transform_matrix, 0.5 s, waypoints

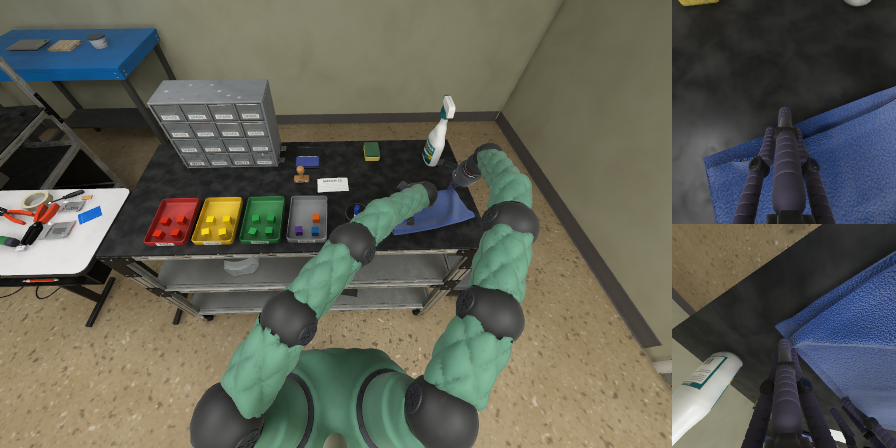R 745 -481 39, 37 0 -93, -93 -9 -37, 5. L 714 -300 22, 64 -8 -76, 23 -93 29, 23. Camera 48 -6 790, 57 -1 -82, -3 -100 0
right matrix: 0.080 -0.925 0.371 0.745 -0.996 -0.085 0.004 -0.481 0.028 -0.370 -0.929 0.039; gripper: 0.005
left matrix: 0.728 0.233 0.645 0.714 0.364 -0.928 -0.077 -0.300 0.581 0.291 -0.760 0.022; gripper: 0.023

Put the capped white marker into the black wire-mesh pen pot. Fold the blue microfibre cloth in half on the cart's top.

right matrix: 0.081 -0.924 0.373 0.749 -0.996 -0.086 0.003 -0.481 0.029 -0.372 -0.928 0.026; gripper: 0.018
left matrix: 0.733 0.236 0.638 0.713 0.361 -0.930 -0.072 -0.299 0.576 0.283 -0.767 0.014; gripper: 0.024
